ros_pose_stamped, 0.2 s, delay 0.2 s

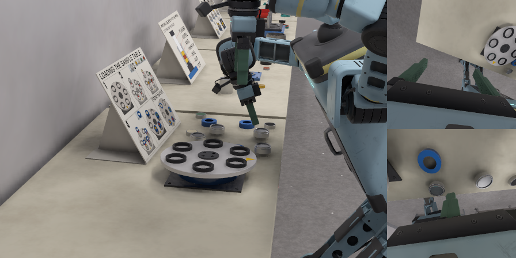R 300 -176 93, -34 0 -94, 0 -100 0, 0. L 387 418 384, 0 0 -100, 0 -100 0, 110. Base. Camera 468 1754 688, 1 -95 -31, -100 -2 2
right_pose: {position: {x: 0.2998, y: -0.1759, z: 0.0933}, orientation: {x: -0.985, y: 0.000, z: 0.173, w: 0.002}}
right_gripper: {position: 0.0000}
left_pose: {position: {x: 0.3867, y: 0.4181, z: 0.3836}, orientation: {x: -1.000, y: 0.000, z: -0.001, w: 0.000}}
left_gripper: {position: 0.1100}
base: {forward: 0.0000, left: 0.0000, turn_left: 0.000}

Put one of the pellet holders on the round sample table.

right_pose: {position: {x: 0.2914, y: -0.2046, z: 0.0898}, orientation: {x: -0.985, y: 0.000, z: 0.173, w: 0.002}}
right_gripper: {position: 0.0415}
left_pose: {position: {x: 0.3867, y: 0.4180, z: 0.3837}, orientation: {x: -1.000, y: 0.000, z: -0.001, w: 0.000}}
base: {forward: -0.0001, left: -0.0002, turn_left: 0.000}
